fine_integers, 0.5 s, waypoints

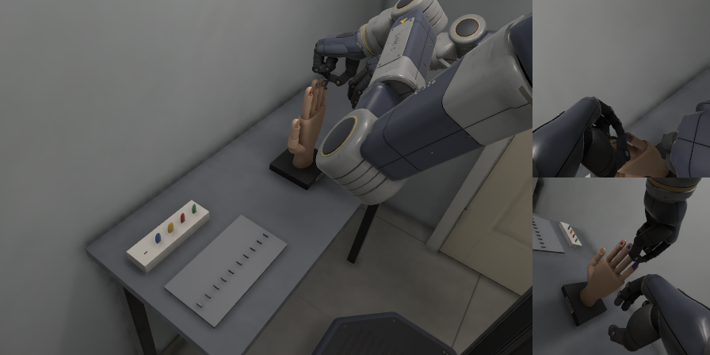R 386 -187 167, 24 14 -96, 78 56 28, 30, tips 15 24 124, 24 69 125, 6 69 125, -10 40 66, -21 39 59. L 458 -115 227, 16 0 -99, -99 6 -16, 0, tips 18 -38 106, 20 -51 108, 6 -45 63, -10 -43 56, -22 -42 50. Base. Camera 153 576 650, 38 -61 -69, -80 -59 9
38566,-18658,16720,13654,26341,3580,3005,1492,2426,12427,2397,6930,12535,618,6931,12513,-1006,4050,6573,-2139,3929,5949,45807,-11460,22702,-20681,21985,-1628,0,1775,-3845,10595,1960,-5127,10796,644,-4532,6276,-1010,-4325,5573,-2215,-4219,5048,0,0,0

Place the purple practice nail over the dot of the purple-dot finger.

38580,-18656,16713,13655,26343,3571,3029,1508,2433,12428,2409,6908,12537,639,6964,12522,-1012,4048,6584,-2111,3940,5946,45820,-11538,22096,-21227,21650,-1659,38,1853,-4325,10322,2017,-4730,10575,645,-4457,6238,-1021,-4339,5565,-2180,-4223,5034,-10,11,1
